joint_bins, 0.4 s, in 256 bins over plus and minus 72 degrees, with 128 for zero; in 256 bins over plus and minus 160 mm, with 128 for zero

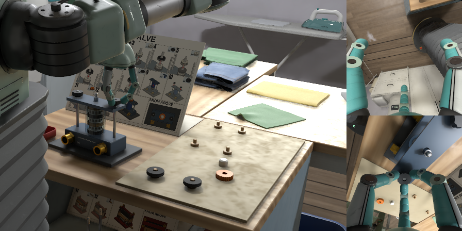R joints 107 38 -114 105 -106 88 -129, 492 -199 1021, 0 0 -100, 97 -25 0, 23, tips 0 -20 146, 18 10 146, -16 9 146. L joints 112 59 -84 126 -113 130 -67, 360 275 1176, 0 0 -100, 0 -100 0, 142, tips 0 82 147, 71 -41 147, -71 -41 147. Torso joints 432. Base. Camera -762 -519 1429, 94 12 -33, 15 -99 7

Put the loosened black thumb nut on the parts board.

130 128 125 128 130 126 89 15 128 128 128 128 128 128 128 128 128 128 128 128 128 128 128 128 255 128 128 128 128 128 128 128 128 128 128 128 128 128
